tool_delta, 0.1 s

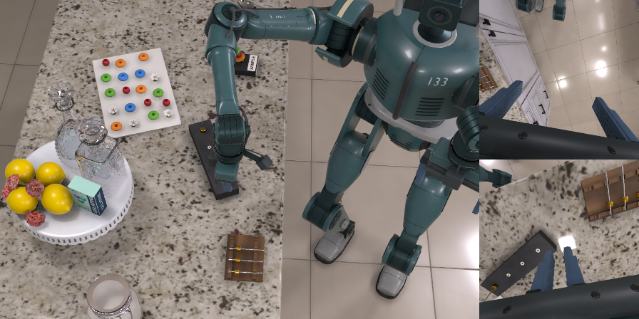R -22 1410 899, -2 100 1, -15 0 -99, 17. L 410 1173 726, 0 100 0, 84 0 -54, 110. Base. Camera 1526, 0 83 56, 100 0 0

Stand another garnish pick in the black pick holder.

R519532511499482498500 L500500500500500500500 B500500500
